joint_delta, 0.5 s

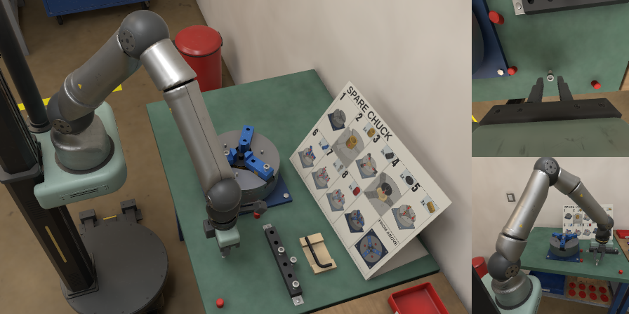R joints 30 35 -31 108 25 44 -75, 325 -399 62, 0 0 -100, -1 -100 0, 28. Torso joints 539. Base. Camera 155 -967 1140, 21 59 -78, 95 -31 1

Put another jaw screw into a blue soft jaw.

R510519514503512479492500 B500500500
